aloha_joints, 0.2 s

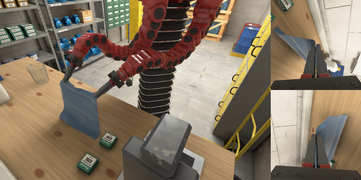R joints 85 9 18 30 69 -30 -103, 282 -694 1148, 60 -50 -62, -48 40 -78, 2. L joints -54 17 -6 16 6 -18 -103, 438 -531 1148, 26 -84 -48, 16 -45 88, 2. Torso joints 848. Camera 976 -476 1583, -77 19 -62, 22 98 2
[-0.941, 0.303, -0.100, 0.272, 0.108, -0.319, -1.806, 0.03, 1.492, 0.164, 0.320, 0.520, 1.197, -0.519, -1.794, 0.03, 0.848]

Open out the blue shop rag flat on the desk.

[-0.980, 0.234, -0.106, 0.344, 0.064, -0.365, -1.809, 0.04, 1.646, 0.112, 0.322, 0.543, 1.290, -0.508, -1.902, 0.04, 0.848]
